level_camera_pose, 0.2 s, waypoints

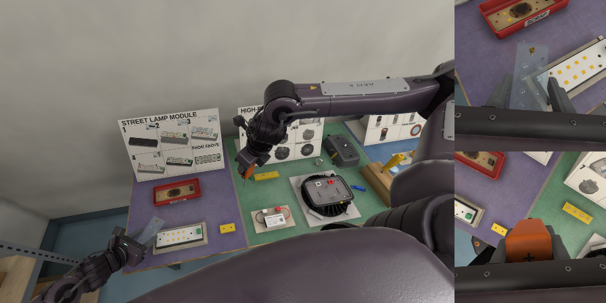R 63 530 342, -16 97 15, 70 1 71, 42. L -292 742 171, 27 74 62, 92 0 -40, 51. Base. Head -22 53. Camera 817, 0 80 60, 100 0 0
R516632336484597515570501571042 L427685293527574562592500460051 B500500500 E500500

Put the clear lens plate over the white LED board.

R516632336484597516570500571032 L431685293536574557584500446045 E501499
